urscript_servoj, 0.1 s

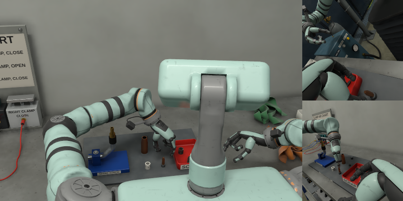R joints -1 81 6 135 120 -45 44, 353 -200 147, -22 73 -64, 96 29 0, 26, tips 13 13 104, 13 66 105, 5 37 62. L joints 87 35 -71 80 -86 83 91, 470 -16 80, 0 0 -100, 51 86 0, 23, tips 13 -15 104, 13 -64 105, 5 -36 62. Torso joints 230. Base. Camera -357 172 805, 84 -14 -52, -16 -99 1
servoj([-0.0193, 1.4186, 0.1075, 2.3593, 2.0900, -0.7933, 0.7683]) # right
rq_move(174) # right
set_thumb([0.013, 0.013, 0.104]) # right
set_index([0.013, 0.066, 0.105]) # right
set_middle([0.005, 0.037, 0.062]) # right
servoj([1.5161, 0.6129, -1.2418, 1.3951, -1.4988, 1.4537, 1.5836]) # left
rq_move(183) # left
set_thumb([0.013, -0.015, 0.104]) # left
set_index([0.013, -0.064, 0.105]) # left
set_middle([0.005, -0.036, 0.062]) # left
set_torso([0.230])
set_base([0.000, 0.000, 0.0000])

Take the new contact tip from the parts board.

servoj([-0.0183, 1.4188, 0.1066, 2.3590, 2.0900, -0.7933, 0.7684]) # right
rq_move(172) # right
set_thumb([0.013, 0.012, 0.104]) # right
servoj([1.5027, 0.6081, -1.2476, 1.3890, -1.5028, 1.4433, 1.5763]) # left
rq_move(197) # left
set_thumb([0.013, -0.020, 0.105]) # left
set_index([0.013, -0.060, 0.105]) # left
set_base([0.000, 0.000, 0.0001])
